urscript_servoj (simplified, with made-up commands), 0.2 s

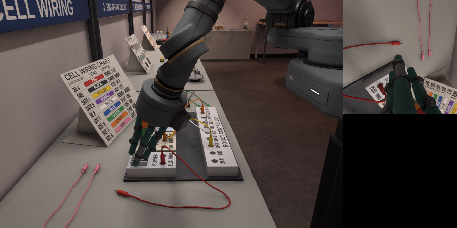R joints 60 -103 57 85 -54 44 -49, 564 97 133, 38 -22 -90, 86 45 25, 28. Torso joints 860. Base. Camera 474 678 475, 1 -93 -37, -100 0 -2
servoj([1.0390, -1.7979, 1.0033, 1.4800, -0.9430, 0.7727, -0.8466])
rq_move(200)
set_torso([0.860])
set_base([0.000, 0.000, 0.0000])

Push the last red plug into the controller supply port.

servoj([1.1152, -1.9316, 1.1312, 1.4119, -1.1532, 0.7924, -0.7156])
set_torso([0.858])
set_base([0.000, 0.000, 0.0003])
